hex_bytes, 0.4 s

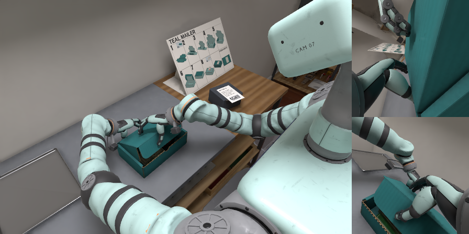R -95 601 536, -32 93 -19, -84 -19 51, 67, tips 13 -1 104, 18 78 106, 4 79 105. L -178 679 619, 12 96 24, -66 26 -70, 80, tips 13 7 104, 18 -86 105, 3 -86 105. Base. Camera 1575, 0 68 73, 100 0 0

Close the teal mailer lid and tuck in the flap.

8007F38137B77FF7E95C680180F80A80080080080080080080080080080080080000C80D8047FF800800800800800800800800800
